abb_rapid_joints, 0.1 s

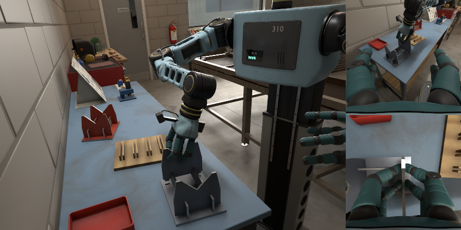R joints 73 18 -87 96 -128 94 10, 495 -34 99, 34 -16 -93, -38 -92 2, 0, tips 18 -7 130, 19 7 130, -19 7 130, -19 -7 130. L joints -31 41 37 122 123 -76 20, 366 266 234, 36 -90 -24, -93 -37 -2, 112, tips 19 66 131, 19 -66 131, -19 -66 131, -19 66 131. Torso joints 770. Base. Camera 821 435 477, -53 -75 -39, -79 60 -8
T_ROB_R: MoveAbsJ [72.5,17.5,-87.5,95.7,-128.4,93.8,9.8], vmax, fine, tool0;
T_ROB_R: g_MoveTo 0.0;
T_ROB_R: Set_thumb [18.3,-7.3,129.5];
T_ROB_R: Set_index [18.6,6.9,130.1];
T_ROB_R: Set_middle [-18.6,7.0,130.5];
T_ROB_R: Set_ring [-18.6,-7.3,130.2];
T_ROB_L: MoveAbsJ [-31.0,40.9,37.4,122.2,122.7,-76.1,20.3], vmax, fine, tool0;
T_ROB_L: g_MoveTo 111.7;
T_ROB_L: Set_thumb [18.6,66.1,131.0];
T_ROB_L: Set_index [18.6,-66.2,131.0];
T_ROB_L: Set_middle [-18.6,-66.2,131.0];
T_ROB_L: Set_ring [-18.6,66.2,131.0];
Set_torso [769.6];
Set_base [0.0,0.0,0.0];

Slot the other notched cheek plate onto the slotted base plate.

T_ROB_R: MoveAbsJ [72.1,17.5,-87.8,95.3,-128.8,93.1,9.9], vmax, fine, tool0;
T_ROB_R: Set_thumb [18.3,16.0,114.9];
T_ROB_R: Set_index [18.6,-29.0,103.1];
T_ROB_R: Set_middle [-18.6,-29.6,101.6];
T_ROB_R: Set_ring [-18.6,28.6,103.2];
T_ROB_L: MoveAbsJ [-31.1,40.9,37.4,122.2,122.7,-76.1,20.2], vmax, fine, tool0;
